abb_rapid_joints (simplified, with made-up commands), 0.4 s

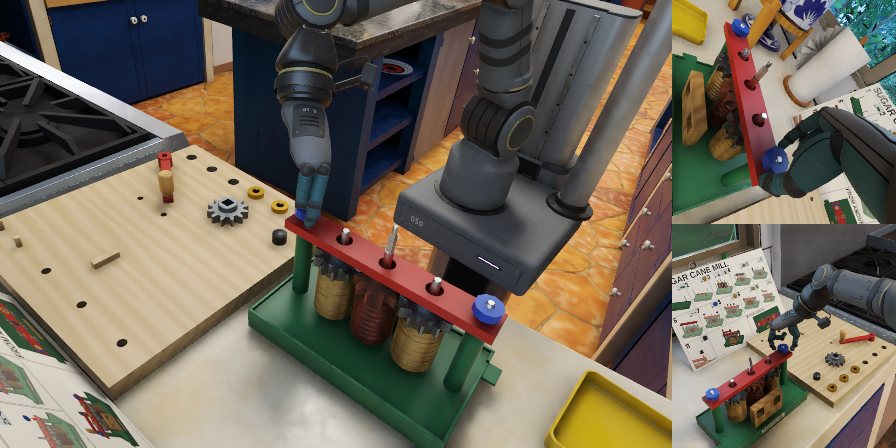R joints 14 16 -1 88 37 61 -75, 525 -18 164, 1 0 -100, 69 73 0, 22, tips 13 15 104, 13 63 106, 6 37 62. Torso joints 532. Base. Camera 846 267 471, -63 -48 -61, -67 74 11
MoveAbsJ [14.0,15.9,-0.5,88.4,37.2,61.1,-75.4], v10, fine, tool0;
g_MoveTo 21.8;
Set_thumb [12.8,15.3,104.2];
Set_index [13.1,63.0,105.9];
Set_middle [5.7,36.5,61.9];
Set_torso [531.6];
Set_base [0.0,0.0,0.0];

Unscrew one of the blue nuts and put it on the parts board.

MoveAbsJ [5.1,6.4,-3.8,100.5,22.1,40.1,-36.9], v150, fine, tool0;
g_MoveTo 22.3;
Set_thumb [12.7,14.8,104.2];
Set_index [13.1,62.3,105.8];
Set_middle [5.7,36.5,61.1];
Set_base [0.2,0.0,0.0];
